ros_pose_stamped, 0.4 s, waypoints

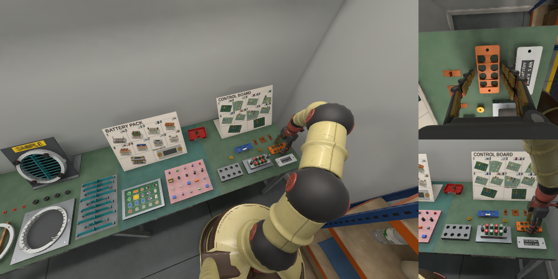R 573 -331 29, 0 0 -100, -96 -28 0, 72. Base. Camera 49 183 941, 55 -3 -83, -5 -100 0
pose: {position: {x: 0.5727, y: -0.3313, z: 0.0291}, orientation: {x: -0.799, y: 0.602, z: 0.000, w: 0.001}}
gripper: {position: 0.0717}
base: {forward: 0.0000, left: 0.0000, turn_left: 0.000}

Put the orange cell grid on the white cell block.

pose: {position: {x: 0.5729, y: -0.3310, z: 0.0226}, orientation: {x: -0.798, y: 0.602, z: 0.000, w: 0.001}}
base: {forward: 0.0001, left: 0.0001, turn_left: 0.000}
